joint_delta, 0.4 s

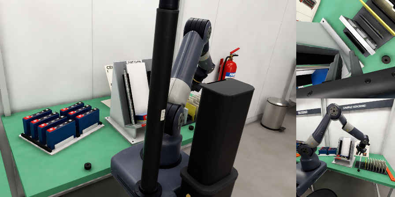R joints 64 44 77 33 62 -49, 377 -414 187, 45 19 -88, -44 -81 -40, 19. Torso joints 506. Base. Camera -506 548 704, 71 -58 -40, -60 -80 8

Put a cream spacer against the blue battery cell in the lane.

R473585318368571497500
